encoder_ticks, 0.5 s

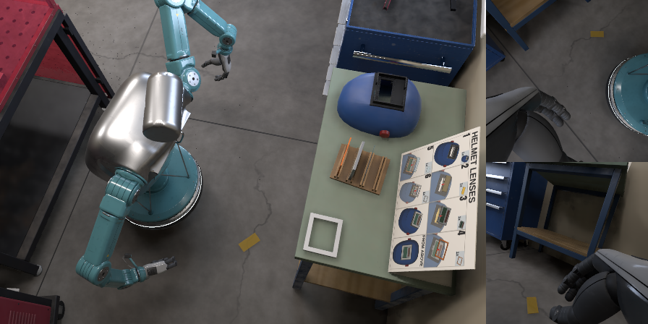R joints 17 66 -74 75 -141 -55 -151, 289 -340 355, 11 57 -81, 88 32 34, 19, tips 16 29 125, 21 64 125, 4 64 125. L joints 64 143 -80 136 117 -58 -7, 175 440 684, -74 -26 -62, -64 0 77, 70, tips 15 -4 125, 21 -89 126, 4 -89 125. Torso joints 5. Base. Camera 832 -510 2244, -21 35 -91, 92 39 -6
2240,2799,1203,2896,444,1417,327,19,16,29,125,21,64,125,4,64,125,2780,3675,1133,3593,3374,1392,1969,70,15,-4,125,21,-89,126,4,-89,125,5,0,0,2048

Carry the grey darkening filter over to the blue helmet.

2221,2788,1232,2882,417,1425,354,19,15,29,125,21,64,125,4,64,125,2754,3663,1142,3592,3374,1408,1979,70,15,-4,125,21,-90,126,4,-89,125,20,0,0,2048
